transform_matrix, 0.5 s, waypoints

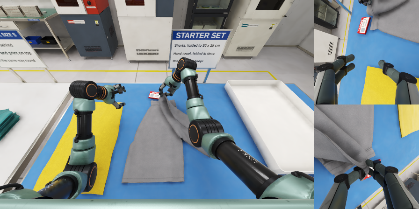R 649 -36 91, 8 44 -89, 27 85 44, 0, tips 0 -6 146, 12 5 147, -12 5 148. L 580 192 139, 56 -32 -76, -82 -10 -56, 55, tips 0 37 146, 12 -36 147, -12 -36 147. Base. Head 0 50. Camera 131 1 616, 64 0 -77, 0 -100 0
right matrix: -0.959 0.275 0.075 0.649 0.279 0.853 0.441 -0.036 0.057 0.443 -0.895 0.091; gripper: 0.000; thumb: 0.000 -0.006 0.146; index: 0.012 0.005 0.147; middle: -0.012 0.005 0.148
left matrix: -0.100 -0.820 0.563 0.580 -0.943 -0.103 -0.317 0.192 0.318 -0.563 -0.763 0.139; gripper: 0.055; thumb: 0.000 0.037 0.146; index: 0.012 -0.036 0.147; middle: -0.012 -0.036 0.147
base: 0.000 0.000 0.000
head: 0.001 0.874

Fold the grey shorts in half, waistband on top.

right matrix: -0.942 0.314 0.115 0.645 0.327 0.788 0.521 -0.085 0.073 0.529 -0.846 0.127; thumb: 0.000 0.019 0.132; index: 0.012 -0.013 0.138; middle: -0.012 -0.015 0.137
left matrix: -0.100 -0.820 0.564 0.580 -0.943 -0.102 -0.317 0.192 0.317 -0.563 -0.763 0.139; gripper: 0.056
